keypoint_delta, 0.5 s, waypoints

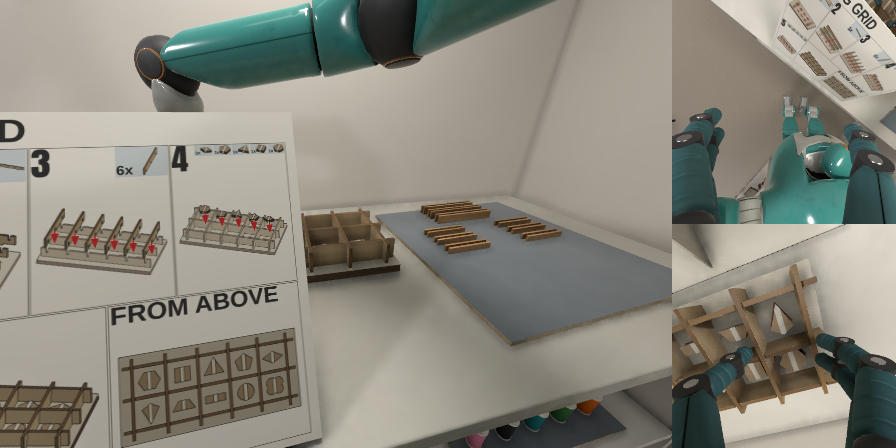R -222 181 372, 0 100 0, -100 0 6, 68, tips 0 -43 146, 12 42 147, -12 42 147. L -273 -190 -41, 0 100 0, 70 0 72, 126, tips 0 75 145, 12 -74 147, -12 -74 147. Base. Head -46 25. Camera 264, 0 42 91, 100 0 0

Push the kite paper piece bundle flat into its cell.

R497499513508501464490501539t500491500i500509500m500509500 L500500500499500500499500500 B501500500 E504498
